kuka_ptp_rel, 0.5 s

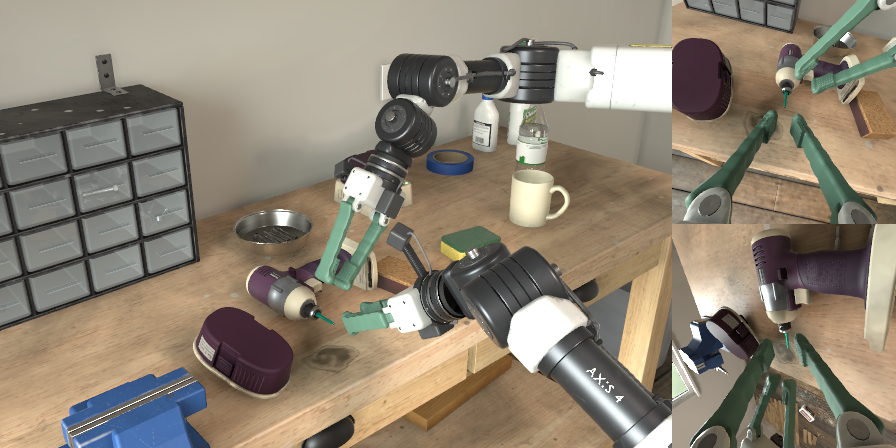R joints 121 17 -80 71 -62 -8 -1, 780 -22 82, 40 43 -81, -50 -64 -59, 30. L joints 84 28 -43 101 -55 -38 -102, 733 65 65, 64 -53 -56, -64 -77 0, 20. Torso joints 357. Camera 670 934 623, 10 -90 -43, -99 -11 -1

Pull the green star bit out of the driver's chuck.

R: PTP_REL {A1 -1.38, A2 -2.91, A3 -0.70, A4 -8.30, A5 1.84, A6 5.02, A7 -5.42}
L: PTP_REL {A1 -0.19, A2 -1.73, A3 -1.19, A4 -3.33, A5 3.12, A6 0.10, A7 -3.45}
